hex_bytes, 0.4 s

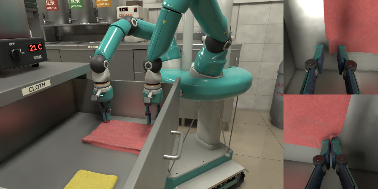R -162 360 762, 5 100 2, -99 5 11, 1. L 36 357 707, 0 100 0, -96 0 28, 22. Camera 990, -1 32 95, 100 3 0

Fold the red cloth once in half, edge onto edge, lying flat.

800800800800800800FFF7FE80186E800800800C55
